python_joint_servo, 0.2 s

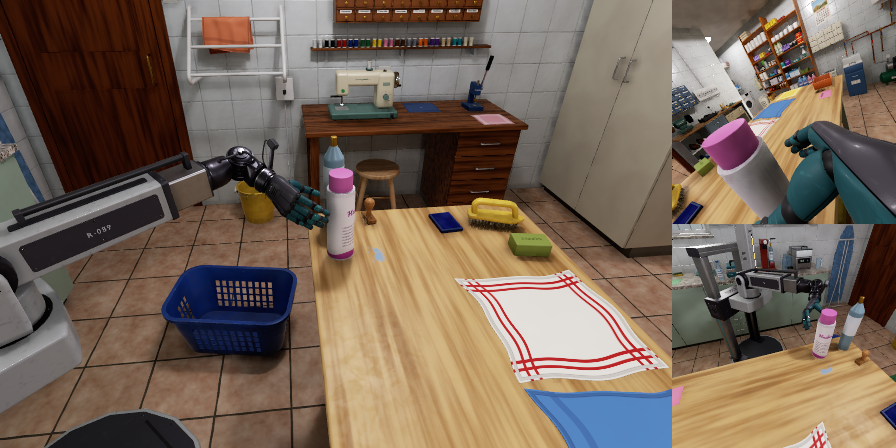R joints 9 94 75 -64 -72 151, 676 -285 158, 71 -53 -47, -61 -79 -2, 93, tips 15 -10 122, 22 103 119, 4 104 123, -12 105 119, -28 101 99. Torso joints 580. Camera 15 -857 649, 66 52 -53, 62 -78 0
arm.servo_j([0.156, 1.644, 0.075, -1.125, -1.258, 2.629])
arm.gripper.move(0.093)
arm.move_thumb(0.015, -0.010, 0.122)
arm.move_index(0.022, 0.103, 0.119)
arm.move_middle(0.004, 0.104, 0.123)
arm.move_ring(-0.012, 0.105, 0.119)
arm.move_little(-0.028, 0.101, 0.099)
torso.move(0.580)

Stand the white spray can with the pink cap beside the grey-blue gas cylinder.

arm.servo_j([0.111, 1.672, 0.044, -1.127, -1.312, 2.622])
arm.move_middle(0.004, 0.105, 0.123)
